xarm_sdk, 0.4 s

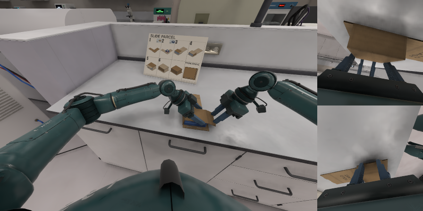R 452 -226 936, 3 38 -93, -100 8 0, 36. L 457 -157 940, -7 -78 -62, 100 -9 0, 83. Base. Camera 112 7 1302, 73 6 -68, 8 -100 0
right.set_servo_cartesian([452.2, -225.7, 935.6, -179.9, 22.2, -94.8])
right.set_gripper_position(277)
left.set_servo_cartesian([456.6, -157.2, 940.3, 179.8, 51.9, 84.9])
left.set_gripper_position(642)
base.move(0.0, 0.0, 0.0)

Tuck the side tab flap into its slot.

right.set_servo_cartesian([451.0, -224.7, 932.4, -179.9, 22.2, -94.8])
left.set_servo_cartesian([456.5, -157.0, 941.1, 179.5, 52.9, 84.6])
left.set_gripper_position(614)
